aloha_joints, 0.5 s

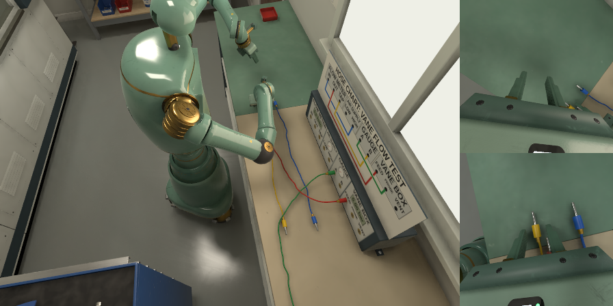R joints 64 17 -80 103 83 -78 15, 404 79 847, 3 50 -86, 100 -5 0, 38. L joints 114 64 -113 140 94 -101 135, 413 282 969, 38 18 -91, 42 -91 0, 38. Torso joints 304. Base. Camera 200 -803 1813, 1 54 -84, 99 -14 -8
[1.988, 1.117, -1.976, 2.444, 1.635, -1.766, 2.355, 0.35, 1.113, 0.298, -1.390, 1.795, 1.444, -1.360, 0.269, 0.35, 0.304, 0.000, 0.000, 0.000]

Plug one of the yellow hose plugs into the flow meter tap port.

[1.988, 1.117, -1.976, 2.444, 1.635, -1.766, 2.355, 0.35, 1.089, 0.296, -1.396, 1.778, 1.416, -1.336, 0.247, 0.35, 0.304, 0.000, 0.000, 0.000]
